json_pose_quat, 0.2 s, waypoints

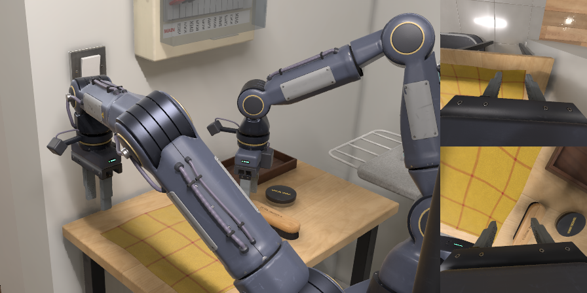R 438 -83 89, 0 1 -100, 50 -86 -1, 67. L 588 203 119, 0 0 -100, 100 0 0, 45. Base. Camera -320 760 722, 65 -64 -42, -69 -72 4
{"right": {"position": [0.438, -0.083, 0.089], "rotation": [0.004, -0.965, -0.262, -0.001], "gripper": 0.067}, "left": {"position": [0.588, 0.203, 0.119], "rotation": [0.003, -0.707, -0.707, 0.001], "gripper": 0.045}, "base": [0.000, 0.000, 0.000]}

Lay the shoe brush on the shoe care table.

{"right": {"position": [0.427, -0.104, 0.088], "rotation": [0.000, -0.983, -0.185, -0.001]}}
